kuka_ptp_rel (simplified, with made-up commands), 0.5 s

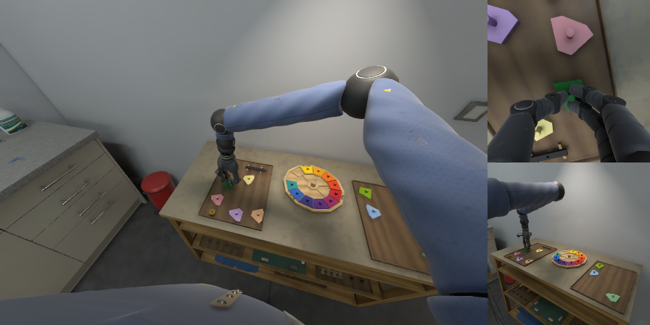R joints 97 -8 -109 93 -70 5 116, 607 284 39, 0 0 -100, 25 97 0, 0, tips 0 -12 176, 15 10 177, -15 8 177. Torso joints 707. Base. Camera 134 28 705, 66 25 -70, 35 -94 0

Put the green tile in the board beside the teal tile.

PTP_REL {A1 3.32, A2 1.51, A3 0.93, A4 1.91, A5 -0.21, A6 2.68, A7 -5.28}
GRIP(0.2)
